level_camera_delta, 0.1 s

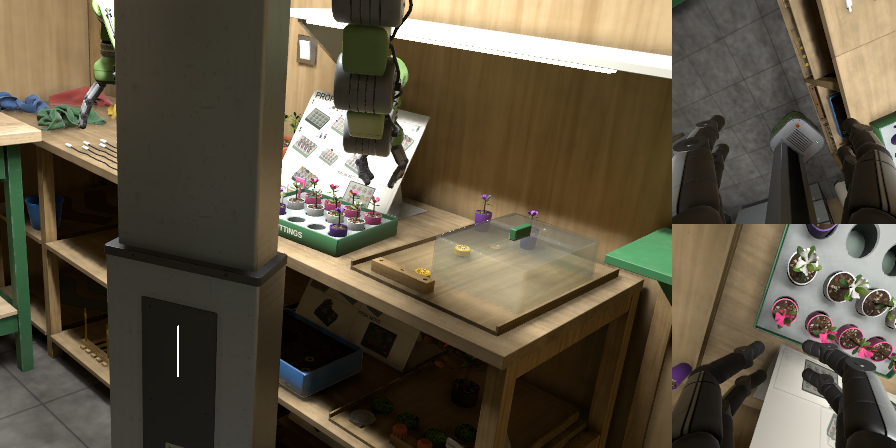R 147 501 1776, 4 100 8, -96 2 28, 41, tips 19 -29 146, 18 28 147, -18 29 146, -18 -29 146. L -480 397 1730, 0 100 0, 94 0 35, 126, tips 18 74 147, 18 -74 147, -18 -74 147, -18 74 147. Base. Camera 1473, 3 33 94, 100 -8 0

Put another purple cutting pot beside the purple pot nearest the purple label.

R528500502501516500499t500501500i500500500m500500500r500500500 L500500500500500500500 B500500500
